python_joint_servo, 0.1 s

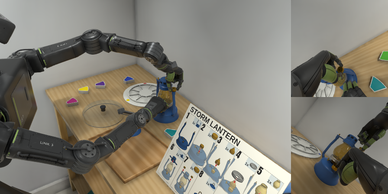R joints 61 -2 -75 55 -160 5 -142, 620 215 69, 43 55 -72, 45 56 70, 0, tips 21 44 81, 17 47 124, 6 44 74, -10 40 66, -22 38 60. L joints 101 21 -100 59 67 -79 75, 679 199 185, 0 0 -100, -82 -57 0, 6, tips 10 -31 124, 22 -61 125, 7 -44 73, -10 -41 65, -22 -40 59. Torso joints 361. Base. Camera 483 -962 870, 5 85 -53, 100 -7 -2
right.servo_j([1.066, -0.040, -1.316, 0.957, -2.795, 0.089, -2.472])
right.gripper.move(0.000)
right.move_thumb(0.021, 0.044, 0.081)
right.move_index(0.017, 0.047, 0.124)
right.move_middle(0.006, 0.044, 0.074)
right.move_ring(-0.010, 0.040, 0.066)
right.move_little(-0.022, 0.038, 0.060)
left.servo_j([1.766, 0.362, -1.746, 1.022, 1.162, -1.382, 1.306])
left.gripper.move(0.006)
left.move_thumb(0.010, -0.031, 0.124)
left.move_index(0.022, -0.061, 0.125)
left.move_middle(0.007, -0.044, 0.073)
left.move_ring(-0.010, -0.041, 0.065)
left.move_little(-0.022, -0.040, 0.059)
torso.move(0.361)
base.move(0.000, 0.000, 0.000)

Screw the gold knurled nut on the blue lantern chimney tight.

right.servo_j([1.057, -0.050, -1.330, 0.919, -2.795, 0.082, -2.474])
right.move_index(0.020, 0.035, 0.118)
right.move_ring(-0.010, 0.040, 0.067)
right.move_little(-0.022, 0.039, 0.060)
left.servo_j([1.764, 0.361, -1.746, 1.012, 1.163, -1.379, 1.299])
left.gripper.move(0.000)
left.move_thumb(0.008, -0.048, 0.121)
left.move_index(0.023, -0.049, 0.121)
